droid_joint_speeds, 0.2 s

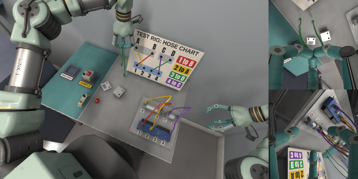R joints 95 18 -104 16 -102 137 7, 613 -237 209, -28 43 -86, -47 72 52, 65, tips 0 -40 146, 35 20 147, -35 20 146. L joints 118 39 -110 69 -108 117 -86, 577 319 318, 1 -1 -100, 27 -96 1, 2, tips 0 9 134, 8 -5 129, -7 -5 133. Torso joints 382. Base. Camera 223 -6 765, 41 25 -88, 65 -76 9

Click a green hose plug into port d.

[0.00, -0.01, -0.01, -0.02, 0.00, 0.01, -0.02, 0.54, 0.000, 0.000, 0.000, 0.000, 0.000, 0.000, 0.000, 0.000, 0.000, 0.17, -0.03, 0.10, 0.25, 0.06, 0.17, 0.43, 1.00, 0.000, 0.000, 0.000, 0.000, 0.000, 0.000, 0.000, 0.000, 0.000, 0.000, 0.000, 0.000, 0.00]
